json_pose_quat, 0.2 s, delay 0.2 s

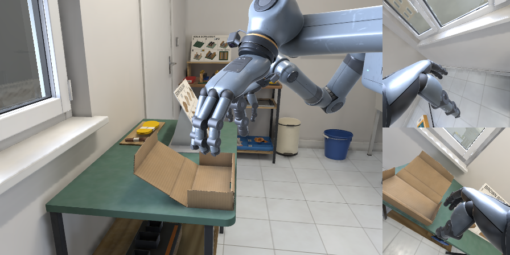R 501 -144 204, -1 0 -100, 100 0 -1, 60, tips 16 8 124, 27 85 125, 6 85 125, -16 85 121. L 538 431 326, -1 -2 -100, -64 -76 2, 90, tips 17 6 124, 28 -100 125, 6 -100 125, -17 -100 121. Base. Camera 514 920 489, 15 -94 -29, -99 -16 -1
{"right": {"position": [0.501, -0.144, 0.204], "rotation": [0.003, -0.708, -0.706, 0.003], "gripper": 0.060, "thumb": [0.016, 0.008, 0.124], "index": [0.027, 0.085, 0.125], "middle": [0.006, 0.085, 0.125], "ring": [-0.016, 0.085, 0.121]}, "left": {"position": [0.538, 0.431, 0.326], "rotation": [0.009, 0.939, -0.343, -0.001], "gripper": 0.090, "thumb": [0.017, 0.006, 0.124], "index": [0.028, -0.100, 0.125], "middle": [0.006, -0.100, 0.125], "ring": [-0.017, -0.100, 0.121]}, "base": [0.000, 0.000, 0.000]}

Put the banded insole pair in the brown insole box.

{"right": {"position": [0.501, -0.144, 0.205], "rotation": [0.003, -0.708, -0.706, 0.002], "thumb": [0.016, 0.008, 0.123], "ring": [-0.016, 0.086, 0.121]}, "left": {"position": [0.537, 0.431, 0.327], "index": [0.029, -0.100, 0.125], "ring": [-0.018, -0.100, 0.121]}, "base": [0.002, 0.000, -0.018]}
